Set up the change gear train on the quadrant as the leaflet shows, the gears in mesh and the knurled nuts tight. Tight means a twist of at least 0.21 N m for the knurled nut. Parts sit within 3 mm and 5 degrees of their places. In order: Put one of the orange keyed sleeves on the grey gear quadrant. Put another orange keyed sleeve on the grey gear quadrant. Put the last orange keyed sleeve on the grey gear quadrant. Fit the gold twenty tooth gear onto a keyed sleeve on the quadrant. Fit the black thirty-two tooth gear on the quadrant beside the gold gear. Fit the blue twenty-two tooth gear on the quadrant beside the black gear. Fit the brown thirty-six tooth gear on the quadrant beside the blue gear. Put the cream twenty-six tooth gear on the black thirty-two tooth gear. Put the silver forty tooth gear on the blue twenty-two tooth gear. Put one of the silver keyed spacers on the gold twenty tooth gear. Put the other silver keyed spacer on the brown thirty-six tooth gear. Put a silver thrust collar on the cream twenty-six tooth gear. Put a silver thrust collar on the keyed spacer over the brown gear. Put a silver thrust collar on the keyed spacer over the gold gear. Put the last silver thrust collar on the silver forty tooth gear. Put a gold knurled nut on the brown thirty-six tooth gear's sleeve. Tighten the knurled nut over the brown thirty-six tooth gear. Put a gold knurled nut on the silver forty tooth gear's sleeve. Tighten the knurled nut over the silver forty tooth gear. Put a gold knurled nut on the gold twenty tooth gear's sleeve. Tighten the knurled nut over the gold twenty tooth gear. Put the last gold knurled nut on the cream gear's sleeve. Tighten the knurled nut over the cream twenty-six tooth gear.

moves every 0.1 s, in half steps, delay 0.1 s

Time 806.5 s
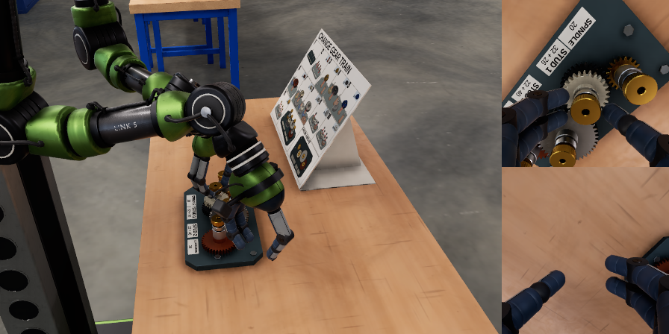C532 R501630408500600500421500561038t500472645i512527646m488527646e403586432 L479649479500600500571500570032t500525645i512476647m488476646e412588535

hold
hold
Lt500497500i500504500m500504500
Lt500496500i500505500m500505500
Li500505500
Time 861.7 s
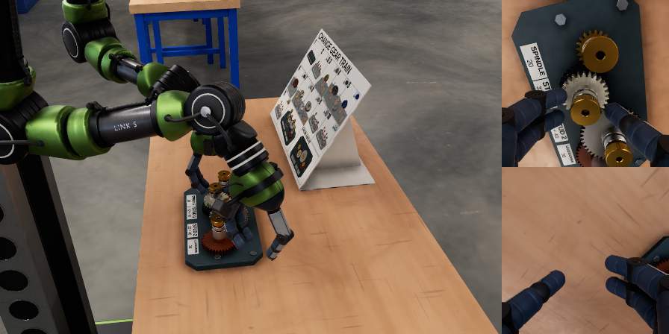C532 R501630408500600500421500561038t500472645i512527646m488527646e403586432 L479650479500600500598500482036t500527646i512474647m488474647e403587546

hold
L498484501t500502500i500498500m500498500
L500470500
L497450499
L497436499
L495426503
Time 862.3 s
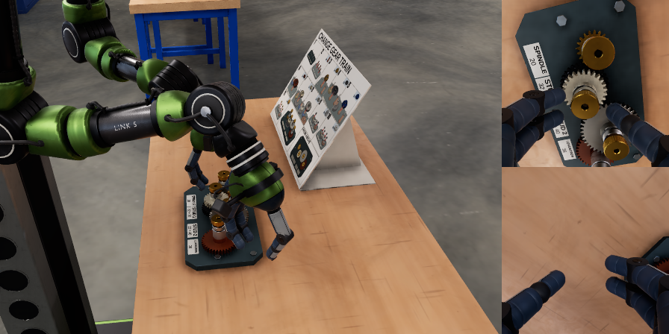C532 R501630408500600500421500561038t500472645i512527646m488527646e403586432 L479646479500600500598500482039t500529646i512473647m488472647e403587546

L494424510501498502500
L489432526501492502500
L481444546501486502500
L473458560500482500500
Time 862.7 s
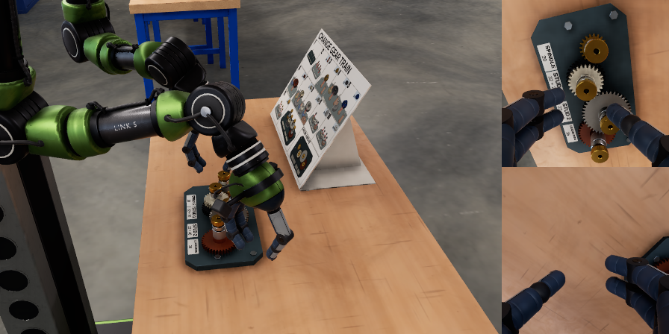C532 R501630408500600500421500561038t500472645i512527646m488527646e403586432 L478635480500600500599500483040t500529646i512473647m488472647e402587546

L468468569500480500500
L467476570502478499500
L466478568502478499500
L467478570502478499500
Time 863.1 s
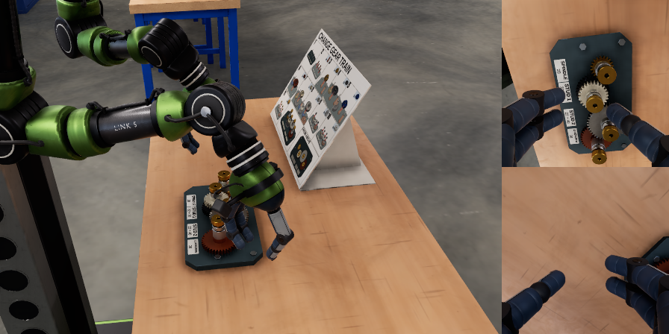C532 R501630408500600500421500561038t500472645i512527646m488527646e403586432 L474629490500600500600500493040t500529646i512473647m488472647e396586552

L468476571500478500500
L470478568500480500500
L475482561500482500500
L480486547500486500500
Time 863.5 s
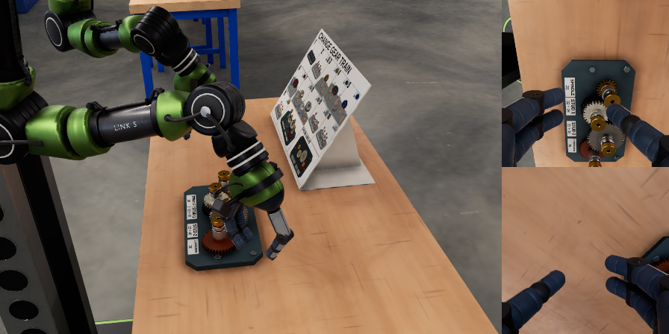C532 R501630408500600500421500561038t500472645i512527646m488527646e403586432 L469625501500600500600500505040t500529646i512473647m488472647e388583558

L485490535501490502500
L488492524503492501500
L492494515
hold
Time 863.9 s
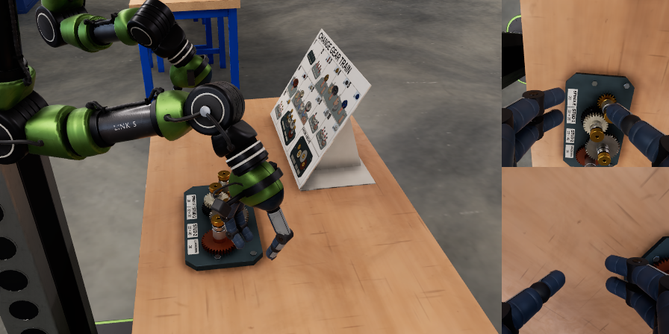C532 R501630408500600500421500561038t500472645i512527646m488527646e403586432 L467624508500600500599500512040t500529646i512473647m488472647e384582560

hold
hold
L498500501
hold
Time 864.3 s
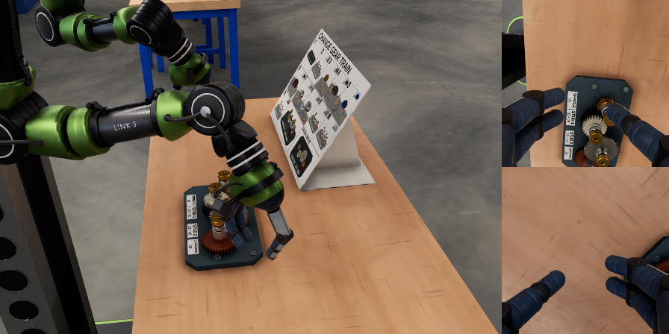C532 R501630408500600500421500561038t500472645i512527646m488527646e403586432 L466623509500600501599500513040t500529646i512473647m488472647e383581561

hold
hold
hold
hold
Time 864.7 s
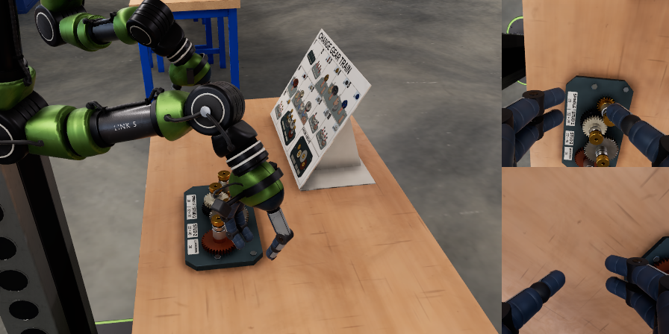C532 R501630408500600500421500561038t500472645i512527646m488527646e403586432 L466623509500600501599500513040t500529646i512473647m488472647e383581560

hold
hold
hold
hold
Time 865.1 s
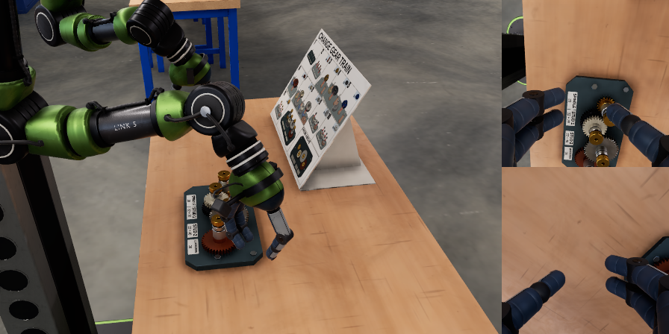C532 R501630408500600500421500561038t500472645i512527646m488527646e403586432 L466623509500600501599500513040t500529646i512473647m488472647e383581560

done
